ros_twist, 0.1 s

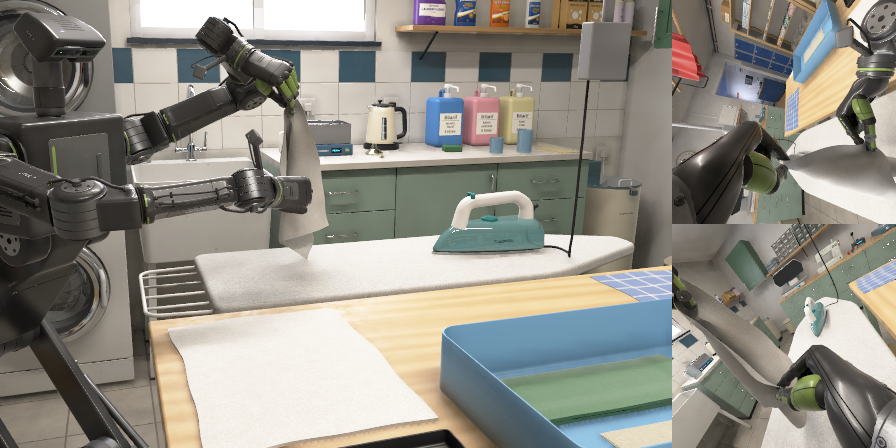R 509 188 179, -62 72 -31, 76 65 0, 0, tips 13 42 125, 16 53 126, 7 45 63, -10 43 56, -22 42 51. L 492 232 352, 25 51 -82, -96 24 -15, 0, tips 8 -45 121, 17 -50 123, 7 -45 63, -10 -43 56, -22 -42 51. Camera 1248 -1046 462, -44 87 -24, 89 45 1

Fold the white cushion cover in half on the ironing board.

right_twist: {linear: {x: 0.000, y: 0.000, z: 0.000}, angular: {x: 0.00, y: 0.00, z: 0.00}}
right_gripper: {position: 0.000}
right_thumb: {thumb_x: 0.000, thumb_y: 0.000, thumb_z: 0.000}
right_index: {index_x: 0.000, index_y: 0.000, index_z: 0.000}
right_middle: {middle_x: 0.000, middle_y: 0.000, middle_z: 0.000}
right_ring: {ring_x: 0.000, ring_y: 0.000, ring_z: 0.000}
right_little: {little_x: 0.000, little_y: 0.000, little_z: 0.000}
left_twist: {linear: {x: 0.000, y: 0.000, z: 0.000}, angular: {x: 0.00, y: 0.00, z: 0.00}}
left_gripper: {position: 0.000}
left_thumb: {thumb_x: 0.000, thumb_y: 0.000, thumb_z: 0.000}
left_index: {index_x: 0.000, index_y: 0.000, index_z: 0.000}
left_middle: {middle_x: 0.000, middle_y: 0.000, middle_z: 0.000}
left_ring: {ring_x: 0.000, ring_y: 0.000, ring_z: 0.000}
left_little: {little_x: 0.000, little_y: 0.000, little_z: 0.000}
